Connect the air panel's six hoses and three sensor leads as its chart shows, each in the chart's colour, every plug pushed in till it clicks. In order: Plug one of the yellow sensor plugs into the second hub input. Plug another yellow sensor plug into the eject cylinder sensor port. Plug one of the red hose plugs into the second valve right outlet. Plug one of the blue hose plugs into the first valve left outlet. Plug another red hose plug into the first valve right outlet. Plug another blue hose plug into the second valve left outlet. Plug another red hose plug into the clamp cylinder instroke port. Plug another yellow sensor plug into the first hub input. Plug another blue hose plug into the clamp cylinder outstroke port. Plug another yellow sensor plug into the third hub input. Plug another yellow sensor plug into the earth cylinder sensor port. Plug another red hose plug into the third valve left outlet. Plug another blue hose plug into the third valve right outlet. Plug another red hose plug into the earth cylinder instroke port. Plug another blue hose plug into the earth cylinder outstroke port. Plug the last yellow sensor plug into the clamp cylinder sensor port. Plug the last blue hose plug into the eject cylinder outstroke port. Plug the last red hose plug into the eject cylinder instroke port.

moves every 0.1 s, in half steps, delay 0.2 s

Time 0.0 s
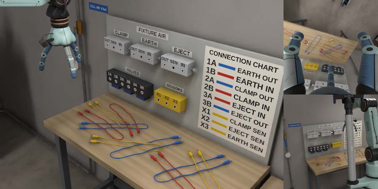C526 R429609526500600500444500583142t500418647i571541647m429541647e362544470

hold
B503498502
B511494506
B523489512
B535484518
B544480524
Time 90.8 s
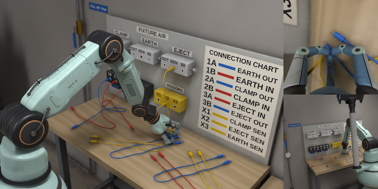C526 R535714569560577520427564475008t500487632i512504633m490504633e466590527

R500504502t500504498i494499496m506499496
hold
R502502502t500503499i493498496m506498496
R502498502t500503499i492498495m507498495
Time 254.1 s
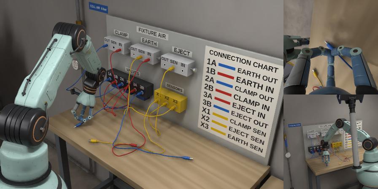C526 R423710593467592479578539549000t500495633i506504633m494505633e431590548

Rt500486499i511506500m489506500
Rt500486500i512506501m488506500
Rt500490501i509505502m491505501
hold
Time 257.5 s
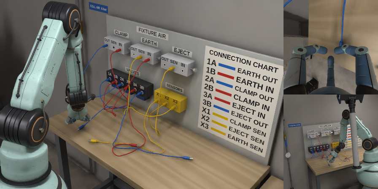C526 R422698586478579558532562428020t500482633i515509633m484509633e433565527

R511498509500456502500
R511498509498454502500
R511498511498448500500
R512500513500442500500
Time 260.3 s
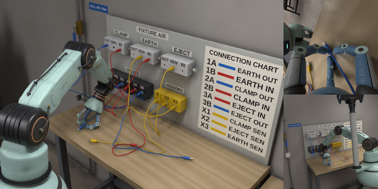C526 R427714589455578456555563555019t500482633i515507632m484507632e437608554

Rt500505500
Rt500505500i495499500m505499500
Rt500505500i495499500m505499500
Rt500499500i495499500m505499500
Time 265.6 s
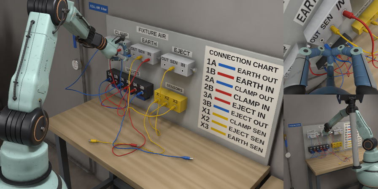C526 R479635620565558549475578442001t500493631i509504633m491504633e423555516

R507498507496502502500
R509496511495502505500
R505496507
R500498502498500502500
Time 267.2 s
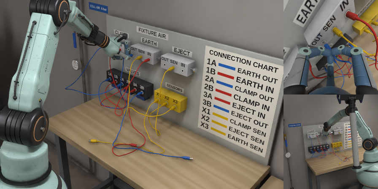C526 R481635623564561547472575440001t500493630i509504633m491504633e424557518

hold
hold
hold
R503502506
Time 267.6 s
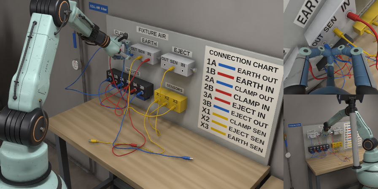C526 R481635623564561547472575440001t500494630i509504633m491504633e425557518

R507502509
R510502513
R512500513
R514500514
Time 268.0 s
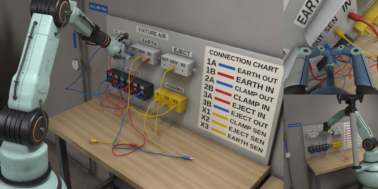C526 R482635624564561547472575440001t500494630i509504633m491505633e425557519

R514502516
R516502518
R516502516
R516502516
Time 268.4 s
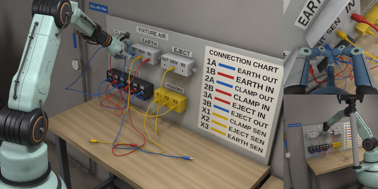C526 R483635626564561547472575440001t500495629i509506632m491506632e426559521

R516502518
hold
hold
R509502507
R502502500
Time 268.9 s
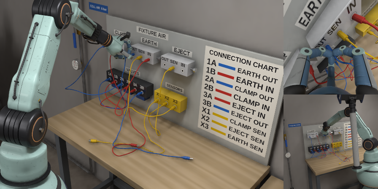C526 R484635626564561547472575440002t500496629i509508632m490508632e426559521

R498502496
R495502495t500502499
R495500495
R498500496
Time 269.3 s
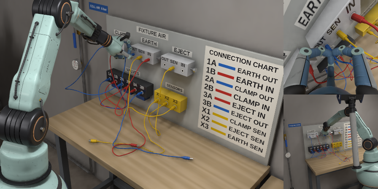C526 R483635626564561547472575440001t500494630i509505633m491505633e425558520

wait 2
Rt500503498i491496493m509496493
Rt500497500i498499496m503500496
Rt500490502i505504499m496504499
Rt500488503i507505500m494505500
Rt500491502i508506501m493506501
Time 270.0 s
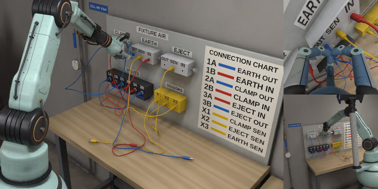C526 R483635625564561547472575441004t500491631i509504631m490504632e425558520

Ri505503501m495503501
Rm498501500
hold
R487490490
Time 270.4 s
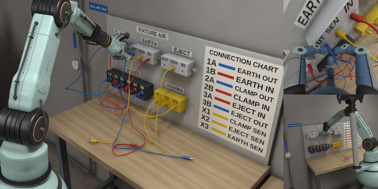C526 R483635625564561547472575441021t500482633i516509633m484509633e425558520

R464472472
R443464451496490497500
R435472430489474491500
R435486416482460486500
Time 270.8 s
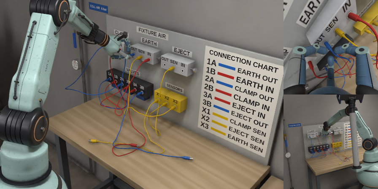C526 R477631621564560547473575440021t500482633i516509633m484509633e422553513

R438500407475448481500
R441516401473440481500
R447528398474438485500
R453542399479446497500
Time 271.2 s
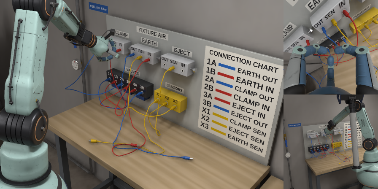C526 R463629603554561558504567426021t500482633i516509633m484509633e418544491

R459554400483458512500
R468566407485468528500
R479576414489476538500
R488588419487474538500
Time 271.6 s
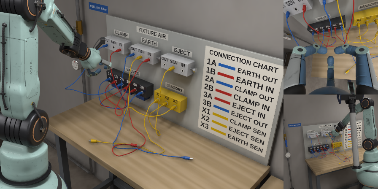C526 R453638582531569566531558425021t500482633i516509633m484509632e414541474

R493592430482466531500
R499590442479452523500
R504584455482440514500
R510582464485432510500
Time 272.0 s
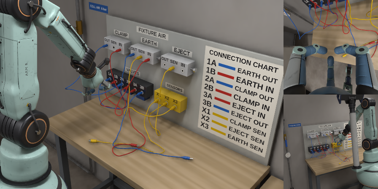C526 R449656566498580561534557426021t500482633i516509633m484509632e419542482

R513580474487430510500
R516580482489430511500
R519584490494430513500
R522588497496430515500
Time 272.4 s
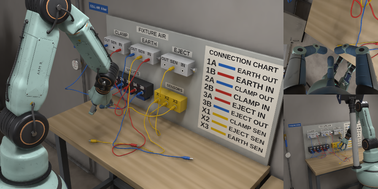C526 R450674558465583542563555445021t500482633i516509633m484509632e439552500

R525590505498432514500
R520592512500444512500
R510596515501458508500
R502574514501474504500
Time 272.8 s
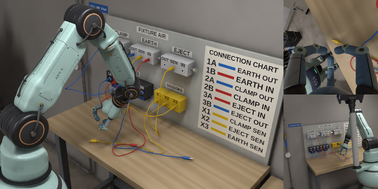C526 R454695557439578512577562484021t500482633i516509633m484509632e458573518

R501536506
hold
R500498500502500500500
hold
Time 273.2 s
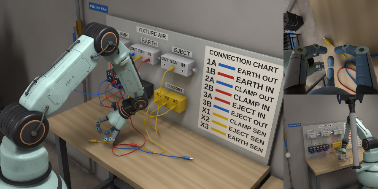C526 R455705559436577505577564493021t500482633i516509633m484509632e462582524

hold
R482514502500502498500
R466530504
R466534504500502500500
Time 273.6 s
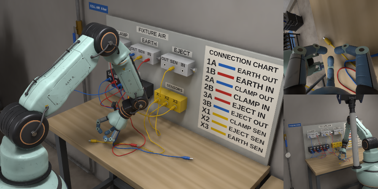C526 R455705559436577506577564494021t500482633i516509633m484509632e462583524

R474532503
R482528500500502500500
R490522499
R496512499
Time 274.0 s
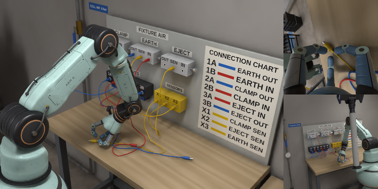C526 R447713560437577506577564493021t500482633i516509633m484509632e462586528

Rt500506500i496499501m504499501
R496508501
Rm504500501
Rt500499500i495499500m505499500
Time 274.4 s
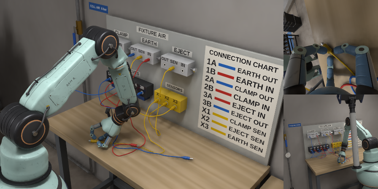C526 R447714559437578507577563492016t500484633i516507632m485506632e462586528

Rt500499500i495499500m505499500
Ri495499500m505499500
Rt500499501i495499500m502500500
Ri495499500m500502500
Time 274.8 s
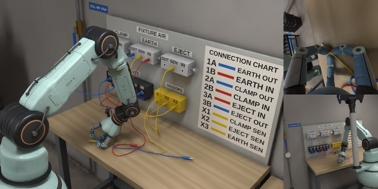C526 R447714559437577506577563492009t500484632i510504633m490504633e462587528

Ri499501500m501501500
Rt500503499i496499497m505500498
R498502500t500504498i496499496m506499497
hold
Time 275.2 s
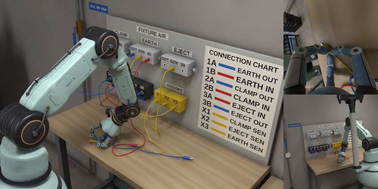C526 R447714559437577506577563492008t500484632i508503633m490504632e462587528

R498500502
R498494502
R500484500i494498497m506498497
R502466498t500502499i493497496m507497496
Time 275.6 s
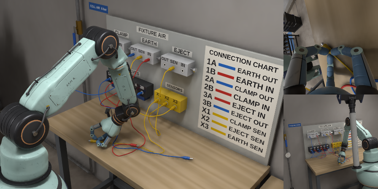C526 R447714560437577506577563492006t500486631i509504632m490504632e461586528

R502454500t500503499i493497495
R500466500i492496494m509497495
Rt500504499i491496494m509496494
Ri490496493m510496493
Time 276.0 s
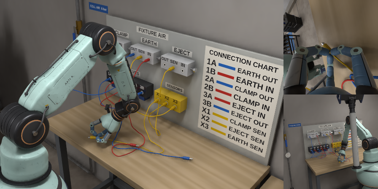C526 R447706560437577507577563492005t500488630i508503633m490504633e459581525

Rt500503499i489496493m510497493
Rm511497493
hold
Rt500502499
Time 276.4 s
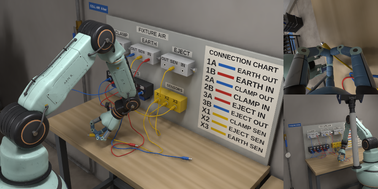C526 R447706560437577507577564492002t500491629i508502632m491502632e459581525

R491490509i489496493
R470466530m511497493
R448448553t500503499
R430446567502496500500i488496492
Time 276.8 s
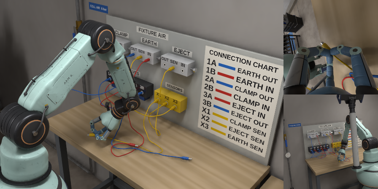C526 R446704561437577507577564492002t500491629i508502633m491502633e456579526

R422448568506490497500
R421440559511478495500
R425430542519464490500m512496492
R433422527528448482500
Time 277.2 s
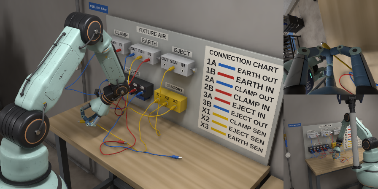C526 R429691576439579504579561502001t500491630i508502633m491502633e443571528

R443422513536434479500
R453426508537428477500
R461428511539424475500
R472434514537422475500
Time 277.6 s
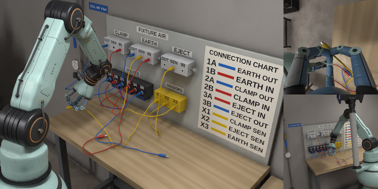C526 R417676580449586499577546544001t500491630i508502633m491502633e429559521

R477438513535422473500
R481442512533422474500
R484446514531420472500
R488450516528418470500
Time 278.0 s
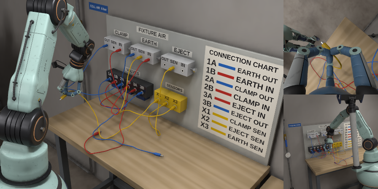C526 R412662583468595500543514589001t500491630i508502633m491502633e421552511

R490452517526420468500
R495454521524420469500
R499456522520420467500
R503460524517422463500
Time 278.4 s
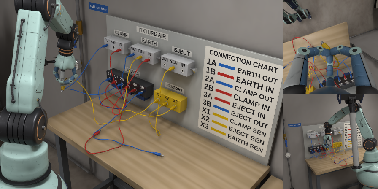C526 R410650587490599509476489596001t500491630i508502633m491502633e416548504

R505462526515422462500
R508462527513420460500
R512464531511420458500
R516468534506422455500
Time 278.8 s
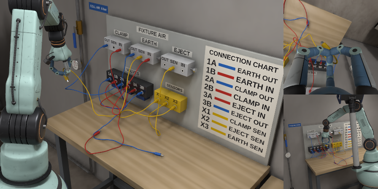C526 R411642593510597520423494564001t500491630i508502633m491502633e413546501

R523472539504424451500
R528474547500426450500
R533478554495428448500
R540484561493432444500
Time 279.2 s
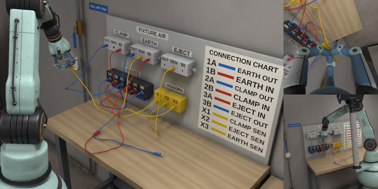C526 R416636600525591532404520518001t500491630i508502633m492502633e412546501

R552490572491436443500
R563500581489444445500
R570510588487452449500
R572516590490464457500
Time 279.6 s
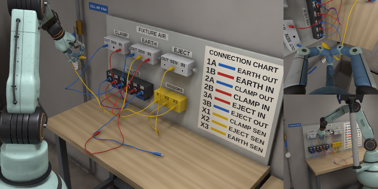C526 R428632617543579544427559466001t500491630i508502633m492502633e411550510

R571516586494478469500
R566512578498488482500
R563508569499494490500
R560506561
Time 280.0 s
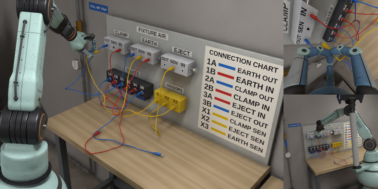C526 R443635636551571549451571449001t500491630i508502633m492502633e414559524

R549504550
R526502527
hold
hold
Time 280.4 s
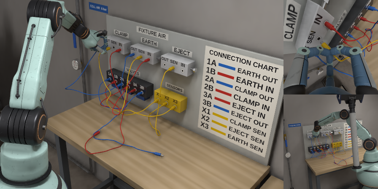C526 R452636646552570549453571448001t500491630i508502633m492502633e417566532

hold
R506498499500498502500
R508494501498494502500
R506494499498494502500
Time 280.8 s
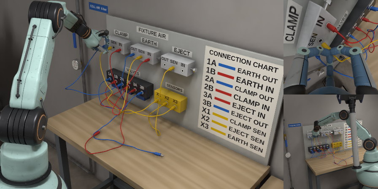C526 R452635646552570549453572448001t500491630i508502633m492502633e417566532

R502498500
hold
hold
hold
